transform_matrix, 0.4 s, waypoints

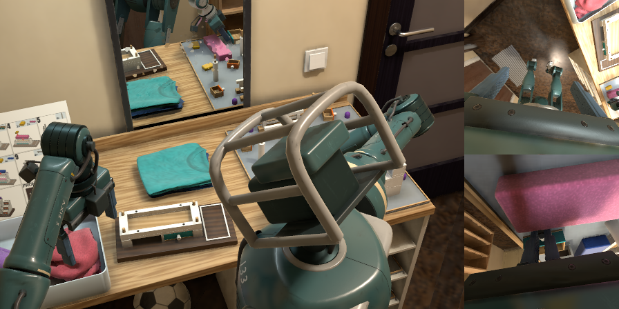R 132 -550 26, -36 -37 -86, 71 -70 0, 11. L 406 95 435, 0 0 -100, 0 -100 0, 110. Base. Camera -135 588 1205, 35 -67 -65, -89 -45 -1
right matrix: 0.601 0.712 -0.362 0.132 0.608 -0.702 -0.371 -0.550 -0.518 0.003 -0.855 0.026; gripper: 0.011
left matrix: 1.000 0.001 0.000 0.406 0.001 -1.000 0.000 0.095 0.000 0.000 -1.000 0.435; gripper: 0.110
base: 0.000 0.000 0.000

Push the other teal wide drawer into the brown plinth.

right matrix: 0.601 0.712 -0.362 0.132 0.608 -0.702 -0.371 -0.550 -0.519 0.003 -0.855 0.067; gripper: 0.000
